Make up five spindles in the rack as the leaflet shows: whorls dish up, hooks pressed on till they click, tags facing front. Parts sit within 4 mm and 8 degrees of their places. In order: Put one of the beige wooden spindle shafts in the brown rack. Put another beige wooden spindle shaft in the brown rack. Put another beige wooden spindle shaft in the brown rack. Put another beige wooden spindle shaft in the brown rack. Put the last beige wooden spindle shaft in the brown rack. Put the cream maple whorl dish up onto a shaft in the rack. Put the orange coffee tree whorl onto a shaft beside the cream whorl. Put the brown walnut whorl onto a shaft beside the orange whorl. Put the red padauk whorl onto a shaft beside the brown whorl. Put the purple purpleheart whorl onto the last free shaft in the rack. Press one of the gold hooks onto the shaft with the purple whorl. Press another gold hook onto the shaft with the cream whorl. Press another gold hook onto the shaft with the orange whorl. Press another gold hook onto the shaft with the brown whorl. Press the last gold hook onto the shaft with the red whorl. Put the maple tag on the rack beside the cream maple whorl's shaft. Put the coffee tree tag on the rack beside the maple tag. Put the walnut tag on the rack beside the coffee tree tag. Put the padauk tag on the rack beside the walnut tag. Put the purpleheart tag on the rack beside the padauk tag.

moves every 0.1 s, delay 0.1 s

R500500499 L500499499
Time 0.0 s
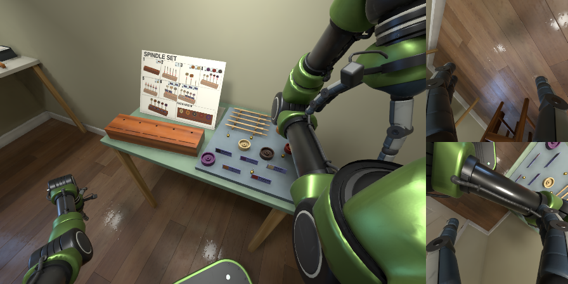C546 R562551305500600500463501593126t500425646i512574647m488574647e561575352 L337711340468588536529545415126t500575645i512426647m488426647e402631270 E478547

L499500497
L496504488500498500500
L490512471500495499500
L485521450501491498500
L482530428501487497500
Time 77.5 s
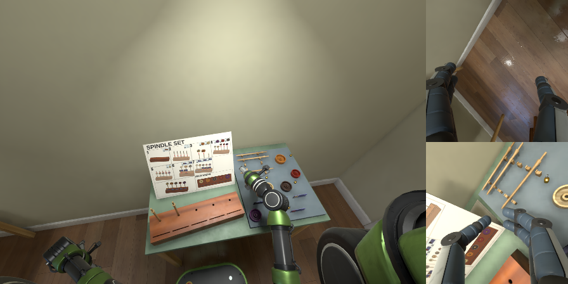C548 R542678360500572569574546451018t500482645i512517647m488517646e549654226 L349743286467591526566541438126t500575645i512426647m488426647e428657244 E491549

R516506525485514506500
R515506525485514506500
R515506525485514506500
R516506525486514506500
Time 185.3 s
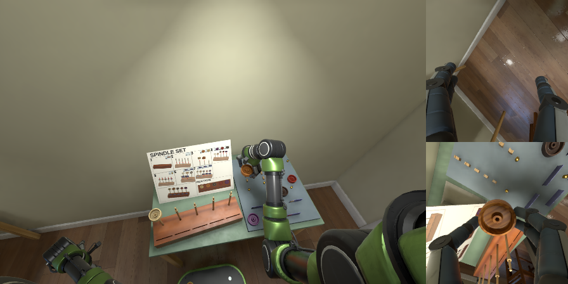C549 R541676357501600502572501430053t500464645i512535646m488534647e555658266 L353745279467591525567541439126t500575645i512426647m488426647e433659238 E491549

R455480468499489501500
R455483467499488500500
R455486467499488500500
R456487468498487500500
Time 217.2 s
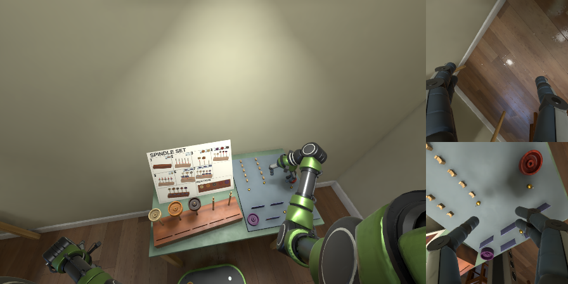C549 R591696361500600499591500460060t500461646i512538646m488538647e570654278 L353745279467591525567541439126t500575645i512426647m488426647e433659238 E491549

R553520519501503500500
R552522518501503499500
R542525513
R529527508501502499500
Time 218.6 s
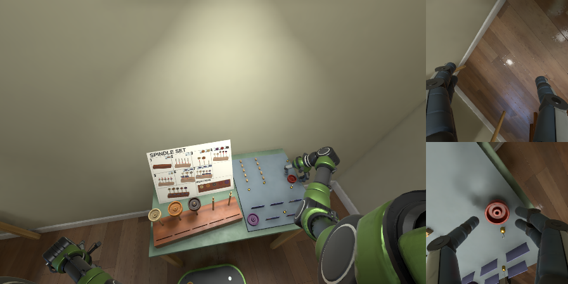C549 R617713371500600500589500455060t500461646i512538646m488538647e584644292 L353745279467591525567542439126t500575645i512426647m488426647e433659238 E491549

hold
hold
hold
R500501499
R500503499
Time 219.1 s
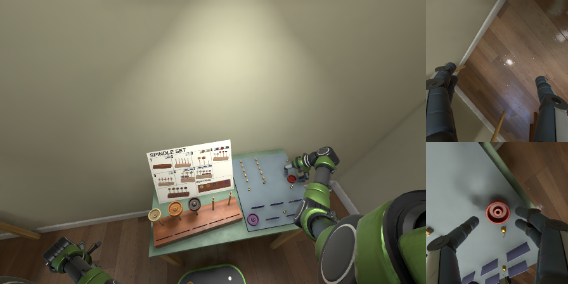C549 R616713371500600500589500455060t500461646i512538646m488538647e584644292 L353745279467591525567542439126t500575645i512426647m488426647e433659238 E491549

R499507499
R499510500
R499513500
R500513500
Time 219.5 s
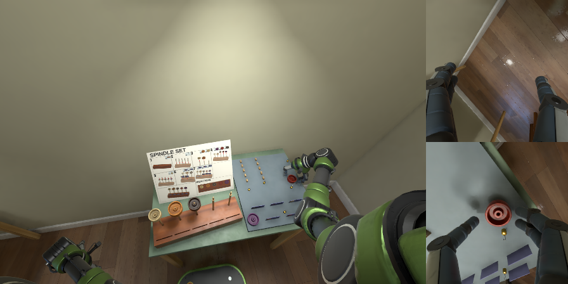C549 R616716371500600500589500455060t500461646i512538646m488538647e584644292 L353745279467591525567542439126t500575645i512426647m488426647e433659238 E491549

R500511499
R500508499
hold
hold
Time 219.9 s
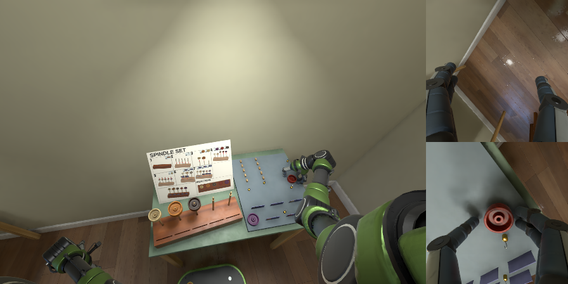C549 R616720371500600500589500455060t500461646i512538646m488538647e585643293 L353745279467591525567542439126t500575645i512426647m488426647e433659238 E491549

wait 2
Rt500505500i500495500m500495500
hold
Rt500505500i500495500m500495500
Rt500505500i500495500m500495500
Rt500505500i500495500m500495500
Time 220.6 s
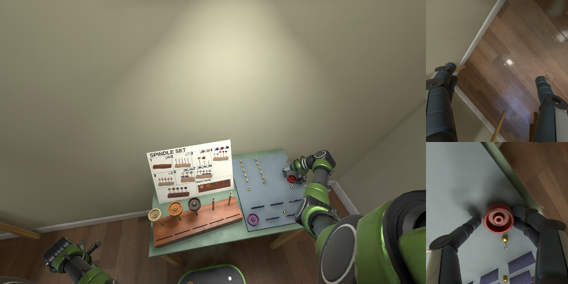C549 R616720371500600500589500455051t500465646i512534647m488534647e585643293 L353745279467591525567542439126t500575645i512426647m488426647e433659238 E491549

Rt500505500i500495500m500495500
Rt500505500i500495500m500495500
Rt500501500i500499500m500499500
Rt500505498i500497499m500497499
Rt500510497i500493498m500493498
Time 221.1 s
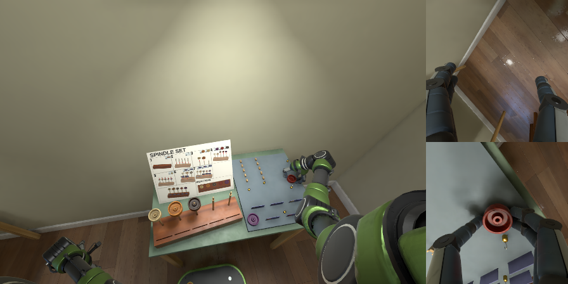C549 R616720371500600500589500455043t500469646i512530647m488530647e585643293 L353745279467591525567542439126t500575645i512426647m488426647e433659238 E491549

Rt500512497i500491498m500491498
hold
Ri500491498m500491498
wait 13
R500494499
R500487498
R498476498
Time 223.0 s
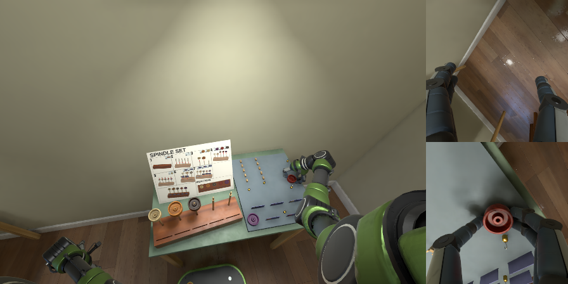C549 R616720371500600500589500455041t500471645i512529646m488529646e585643293 L353745279467591525567542439126t500575645i512426647m488426647e433659238 E491549

R493467496
R481464493
R469466488
R459471483
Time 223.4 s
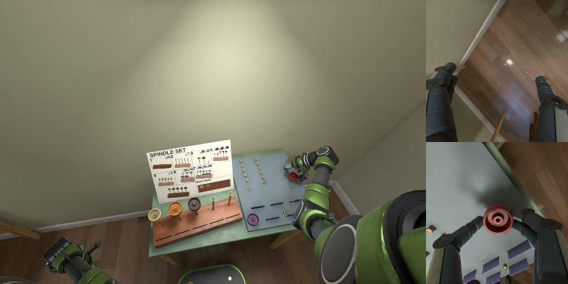C549 R614710370500600501589500455041t500471645i512529646m488529646e582646290 L353744279467591525567542439126t500575645i512426647m488426647e433659238 E491549

R454473481
R451475480
R450475481
R450474481
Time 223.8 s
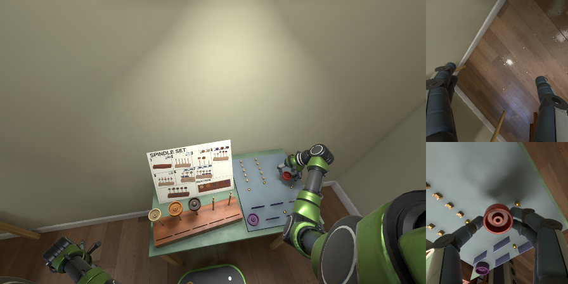C549 R599701364500600501589500455041t500471645i512529646m488529646e573652281 L353745279467591525567542439126t500575645i512426647m488426647e433659238 E491549

R450472481
R450472481
R450472482
R452474482
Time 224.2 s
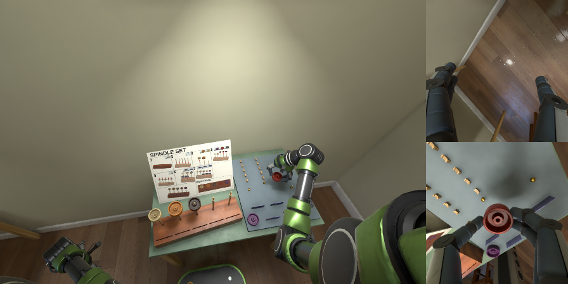C549 R582692358500600501589500455041t500471645i512529646m488529646e565656272 L353745279467591525567541439126t500575645i512426647m488426647e433659238 E491549

R454475482
R454476481
R453476480
R452476480500499501500
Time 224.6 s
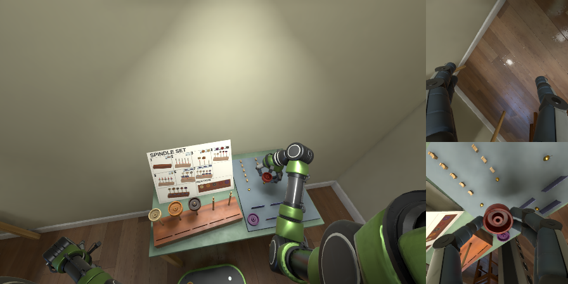C549 R566683352500600501589500455041t500471645i512529646m488529646e560658266 L353745279467591525567541439126t500575645i512426647m488426647e433659238 E491549

R452475479500498501500
R452476477
R453477475499497501500
R453479473499497500500
